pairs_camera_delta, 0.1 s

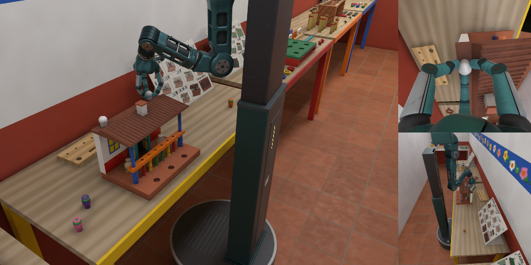R -197 -154 1268, -1 85 53, 42 48 -77, 23, tips 0 -20 153, 18 10 152, -17 10 153. Base. Camera 774, 0 -85 -53

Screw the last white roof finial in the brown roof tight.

position x=+0 y=+0 z=+0 rotation rx=+0.0 ry=+9.4 rz=+5.8 grip=-15 thumb thumb_x=+0 thumb_y=+8 thumb_z=-3 index index_x=-7 index_y=-5 index_z=-3 middle middle_x=+9 middle_y=-6 middle_z=-4 | base forward=+0 left=+0 turn_left=+0.0
